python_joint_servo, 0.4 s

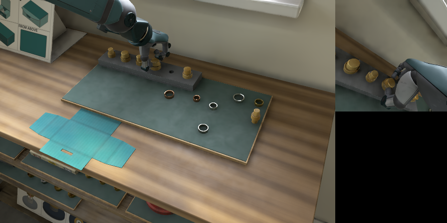R joints 4 40 92 11 0, 707 -28 43, 0 0 -100, 100 -6 0, 18, tips 16 24 106, 17 70 108, 6 44 70. Torso joints 480. Camera 170 -525 584, 53 46 -71, 62 -79 -5
arm.servo_j([0.066, 0.693, 1.609, 0.198, -0.005])
arm.gripper.move(0.018)
arm.move_thumb(0.016, 0.024, 0.106)
arm.move_index(0.017, 0.070, 0.108)
arm.move_middle(0.006, 0.044, 0.070)
torso.move(0.480)

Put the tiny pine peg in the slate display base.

arm.servo_j([0.125, 0.645, 1.597, 0.257, -0.003])
arm.move_index(0.018, 0.069, 0.108)
arm.move_middle(0.006, 0.044, 0.074)
